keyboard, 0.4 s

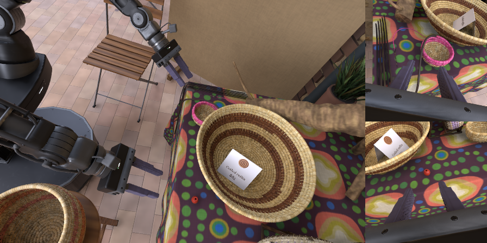R 9 556 162, 80 59 -9, -11 0 -99, 51. L 95 543 571, 68 59 -42, -51 -2 -86, 48. Camera 659, 13 82 56, 99 -15 0

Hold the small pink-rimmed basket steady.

R> d21 f8 s7 l5 x7 L> d29 f6 s4 k2 e2 l5 x7
